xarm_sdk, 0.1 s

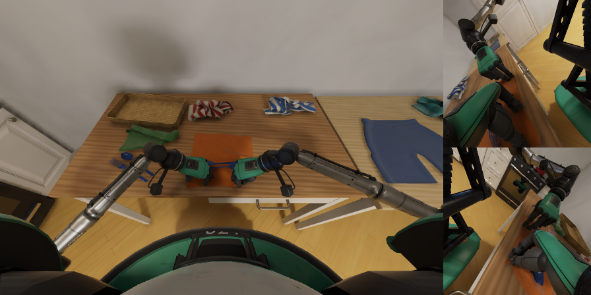R 310 -73 837, 0 6 -100, 0 100 6, 0, tips 16 42 126, 25 51 126, 8 53 127, -10 43 56, -22 42 51. L 312 72 840, 0 -6 -100, 0 100 -6, 53, tips 5 11 122, 21 -57 127, 4 -57 125, -10 -43 56, -22 -42 51. Base. Head 0 52. Camera 95 0 1376, 58 0 -82, 0 -100 0
right.set_servo_cartesian([309.8, -73.4, 837.0, 176.4, 0.0, 179.8])
right.set_gripper_position(0)
right.move_thumb(15.6, 41.9, 125.9)
right.move_index(25.0, 50.8, 125.9)
right.move_middle(7.9, 52.7, 127.4)
right.move_ring(-9.9, 42.6, 56.0)
right.move_little(-22.1, 41.6, 51.1)
left.set_servo_cartesian([312.3, 72.0, 840.4, -176.4, 0.0, 179.9])
left.set_gripper_position(468)
left.move_thumb(5.5, 10.8, 122.3)
left.move_index(20.9, -56.9, 127.3)
left.move_middle(3.6, -57.3, 125.0)
left.move_ring(-10.0, -43.4, 56.1)
left.move_little(-22.3, -41.7, 50.8)
base.move(0.0, 0.0, 0.0)
head.move(-0.1, 51.9)

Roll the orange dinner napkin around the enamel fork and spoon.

right.set_servo_cartesian([309.7, -74.0, 835.2, 176.5, -0.1, 179.8])
right.move_thumb(17.1, 64.4, 117.5)
right.move_index(20.8, 39.2, 121.0)
right.move_middle(5.3, 39.9, 121.0)
right.move_ring(-9.9, 42.8, 55.8)
right.move_little(-21.7, 41.5, 51.3)
left.set_servo_cartesian([313.5, 71.3, 834.5, -176.3, 0.0, 179.9])
left.set_gripper_position(486)
left.move_thumb(5.4, 10.8, 122.4)
left.move_index(21.3, -61.0, 127.6)
left.move_middle(3.7, -56.9, 124.9)
left.move_ring(-10.3, -42.9, 56.4)
left.move_little(-22.0, -41.7, 50.8)
head.move(0.0, 51.9)
